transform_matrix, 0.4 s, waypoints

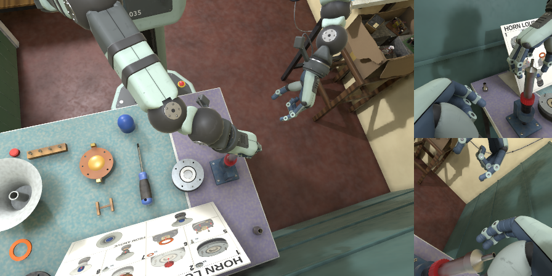R 587 83 211, 2 2 -100, 35 94 2, 49, tips 13 9 104, 20 70 105, 5 70 105, -9 34 56. L 525 235 228, -9 -66 -75, -99 14 0, 36, tips 13 -6 104, 13 -72 105, 5 -37 62, -8 -34 55. Base. Camera 713 -121 807, -28 22 -93, 38 92 10
right matrix: -0.936 0.350 0.017 0.587 0.351 0.936 0.017 0.083 -0.010 0.022 -1.000 0.211; gripper: 0.049; thumb: 0.013 0.009 0.104; index: 0.020 0.070 0.105; middle: 0.005 0.070 0.105; ring: -0.009 0.034 0.056
left matrix: -0.103 -0.990 -0.092 0.525 -0.741 0.138 -0.657 0.235 0.664 0.000 -0.748 0.228; gripper: 0.036; thumb: 0.013 -0.006 0.104; index: 0.013 -0.072 0.105; middle: 0.005 -0.037 0.062; ring: -0.008 -0.034 0.055
base: 0.000 0.000 0.000

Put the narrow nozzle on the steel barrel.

right matrix: -0.936 0.350 0.018 0.588 0.351 0.936 0.017 0.083 -0.010 0.022 -1.000 0.219; gripper: 0.053; thumb: 0.013 0.007 0.104; index: 0.020 0.072 0.105; middle: 0.005 0.072 0.105
left matrix: -0.103 -0.990 -0.092 0.525 -0.742 0.138 -0.657 0.235 0.663 0.001 -0.749 0.228; thumb: 0.012 -0.006 0.104
